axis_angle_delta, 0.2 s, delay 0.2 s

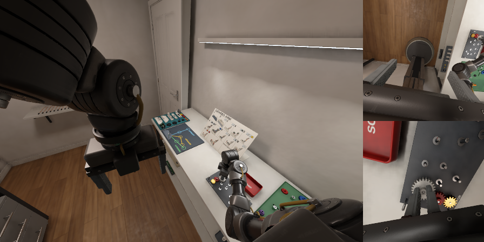R 444 -466 34, 0 0 -100, -60 80 0, 13. L 316 -1 537, 0 0 -100, 0 -100 0, 110. Base. Head -23 34. Camera 132 -34 800, 76 -32 -57, -39 -92 0

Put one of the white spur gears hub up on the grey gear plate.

right position: 0.0 0.0 0.2; gripper: 2.8
left position: 0.0 0.0 0.0
base: 0.0 0.0 0.0
